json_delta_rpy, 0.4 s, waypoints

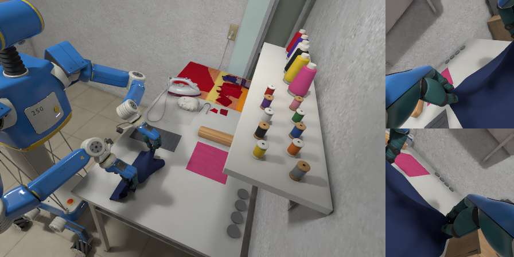R 584 -108 113, 17 0 -99, 99 0 17, 1, tips 14 35 125, 21 50 125, 4 52 126. L 588 99 119, 17 0 -99, -99 -1 -17, 0, tips 15 -38 126, 22 -52 126, 4 -51 126. Base. Camera 843 -543 917, -10 73 -68, 94 29 16

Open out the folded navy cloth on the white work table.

{"right": {"position": {"x": -35.5, "y": -3.7, "z": 52.0}, "rotation": {"roll": 0.0, "pitch": 4.7, "yaw": 0.0}, "grip": 0.00, "thumb": {"thumb_x": 2.6, "thumb_y": 18.6, "thumb_z": -6.4}, "index": {"index_x": -0.9, "index_y": -11.1, "index_z": -4.7}, "middle": {"middle_x": 0.6, "middle_y": -5.8, "middle_z": -2.9}}, "left": {"position": {"x": -32.6, "y": -2.6, "z": 48.3}, "rotation": {"roll": 0.1, "pitch": 4.3, "yaw": 0.2}, "thumb": {"thumb_x": 1.8, "thumb_y": -21.1, "thumb_z": -7.6}, "index": {"index_x": -1.9, "index_y": 13.7, "index_z": -5.5}, "middle": {"middle_x": 0.5, "middle_y": 6.9, "middle_z": -3.7}}, "base": {"forward": 0.0, "left": 0.1, "turn_left": 0.0}}
